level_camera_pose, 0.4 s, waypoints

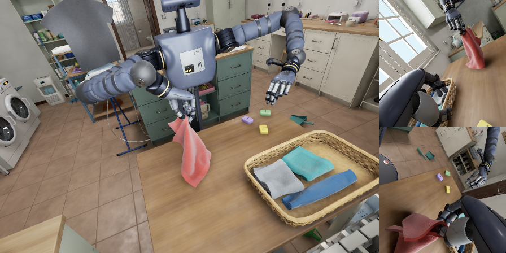R -68 362 536, 12 96 -24, 76 7 65, 0, tips 18 45 122, 24 58 125, 5 53 123, -10 43 56, -22 42 51. L 289 416 668, -31 88 -36, 59 47 66, 30, tips 15 -25 124, 24 -69 125, 7 -69 125, -10 -40 66, -21 -39 59. Base. Camera 584, -9 59 80, 99 15 0
R483591384512596476576507565000t500500500i500500500m500500500r500500500l500500500 L572604417469588464559547566030t500500500i500500500m500500500r500500500l500500500 B500500500

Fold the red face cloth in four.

R483580384512596476576507565000t500517492i498487495m500494496r500499500 L572594417469588464559547566030m500501500r500500499
